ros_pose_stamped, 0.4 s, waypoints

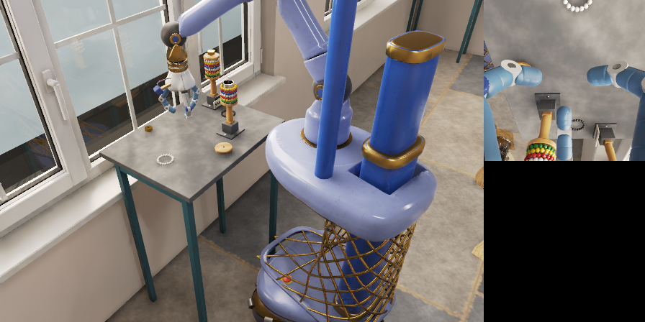R 397 305 950, -1 -1 -100, 96 -30 0, 52, tips 0 -34 135, 29 17 136, -30 17 136. Base. Camera -609 891 1609, 62 -51 -60, -64 -76 -2
pose: {position: {x: 0.3966, y: 0.3047, z: 0.9504}, orientation: {x: 0.805, y: 0.593, z: -0.005, w: 0.001}}
gripper: {position: 0.0517}
thumb: {thumb_x: 0.0000, thumb_y: -0.0336, thumb_z: 0.1351}
index: {index_x: 0.0294, index_y: 0.0169, index_z: 0.1358}
middle: {middle_x: -0.0296, middle_y: 0.0167, middle_z: 0.1359}
base: {forward: 0.0000, left: 0.0000, turn_left: 0.000}

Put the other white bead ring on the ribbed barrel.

pose: {position: {x: 0.3989, y: 0.3969, z: 0.8381}, orientation: {x: 0.805, y: 0.593, z: -0.001, w: 0.000}}
gripper: {position: 0.0525}
thumb: {thumb_x: 0.0000, thumb_y: -0.0339, thumb_z: 0.1351}
index: {index_x: 0.0306, index_y: 0.0175, index_z: 0.1367}
middle: {middle_x: -0.0303, middle_y: 0.0169, middle_z: 0.1357}
base: {forward: 0.0000, left: 0.0001, turn_left: 0.000}
